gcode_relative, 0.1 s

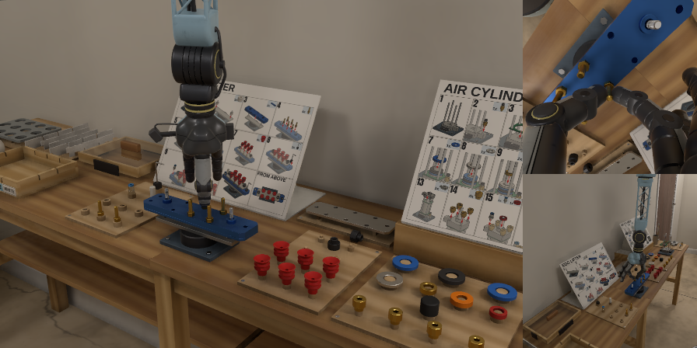R 629 -3 890, 6 4 -100, 79 61 7, 3, tips 0 -15 176, 30 94 176, 0 11 178, -30 97 176. Base. Camera -279 -722 1381, 79 50 -36, 53 -85 -1

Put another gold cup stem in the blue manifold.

G91 G1 X-0.1 Y-0.2 Z-0.7 A0.0 B0.0 C0.0 S0.3
